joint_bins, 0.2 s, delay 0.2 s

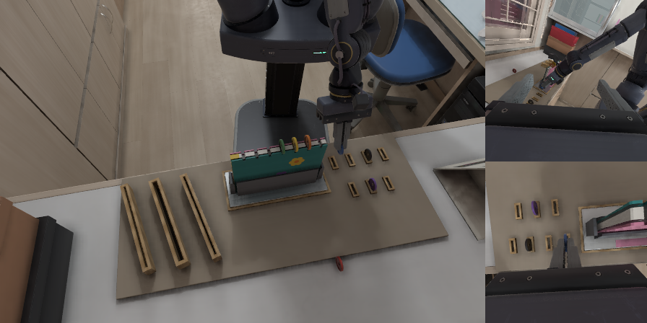R joints -57 64 -27 99 -15 12 44, 478 85 95, 41 9 -91, 20 -98 0, 4. L joints 64 14 -3 113 50 103 48, 294 341 338, 48 -88 -7, -83 -47 31, 110. Torso joints 530. Camera 887 -114 684, -52 -5 -85, -3 100 -4

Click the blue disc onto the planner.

134 101 134 130 121 150 118 0 128 128 128 128 128 128 128 255 128
